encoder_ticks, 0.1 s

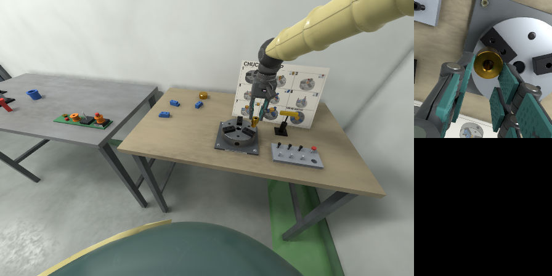R joints 142 -13 47 87 -23 -60 26, 644 276 153, 0 0 -100, -52 85 0, 30. Torso joints 530. Base. Head 44 44. Camera 110 57 523, 52 50 -69, 69 -72 0
3661,1902,2588,3034,1784,1364,2345,30,530,0,0,2048,2546,2546

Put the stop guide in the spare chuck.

3633,1876,2632,2995,1752,1345,2396,0,529,0,0,2048,2546,2546
